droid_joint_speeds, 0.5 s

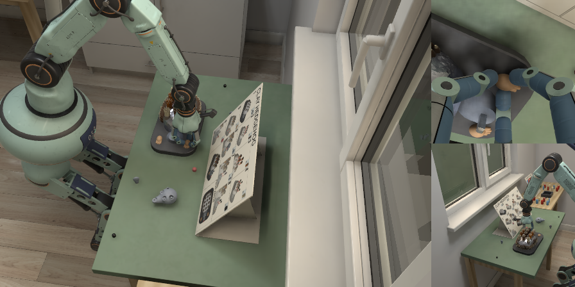R joints 3 27 119 2 24 93, 395 -22 38, 0 0 -100, -13 -99 0, 16, tips 0 -15 147, 14 8 146, -14 8 147. Torso joints 205. Base. Camera 587 -961 1210, -6 62 -78, 99 13 2

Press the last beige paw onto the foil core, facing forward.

[0.00, 0.00, 0.00, 0.00, 0.00, 0.00, 0.82, 0.000, -0.014, 0.002, 0.014, 0.006, 0.002, -0.016, 0.009, 0.003, 0.000, 0.000, 0.000, 0.000]
